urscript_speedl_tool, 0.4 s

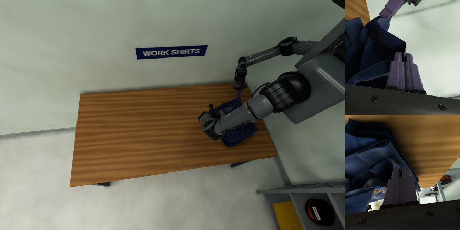R 657 1127 757, 17 84 -52, 95 -1 30, 3. L 535 1086 610, 86 3 51, 23 -91 -34, 5. Base. Camera 1271, 7 89 44, 100 -8 0

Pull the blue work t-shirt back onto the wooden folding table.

speedl(in_tool([0.038, -0.026, 0.026, 0.17, -0.10, 0.36]), a=5) # right
rq_move(255) # right
speedl(in_tool([0.007, -0.054, -0.013, 0.05, -0.03, -0.19]), a=5) # left
rq_move(239) # left
set_base([0.000, 0.000, 0.000])
